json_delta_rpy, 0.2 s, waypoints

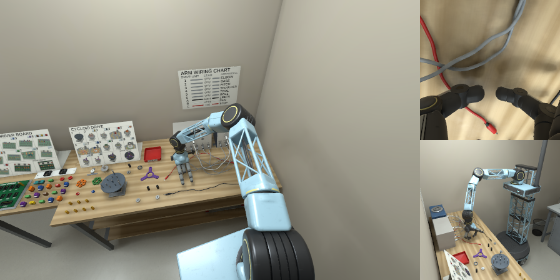R 780 133 21, -11 5 -99, -99 -8 11, 17, tips 0 -21 158, 30 124 158, 0 19 160, -30 124 158. Base. Camera 18 178 1074, 67 -22 -71, -31 -95 0

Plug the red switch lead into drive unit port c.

{"arm": {"position": {"x": -1.3, "y": 11.8, "z": 30.5}, "rotation": {"roll": 0.5, "pitch": -0.7, "yaw": 0.0}, "thumb": {"thumb_x": 0.0, "thumb_y": -0.3, "thumb_z": 0.3}, "index": {"index_x": 0.0, "index_y": -0.3, "index_z": 0.2}, "middle": {"middle_x": 0.0, "middle_y": -0.6, "middle_z": -0.3}, "ring": {"ring_x": 0.0, "ring_y": 0.6, "ring_z": -0.5}}}
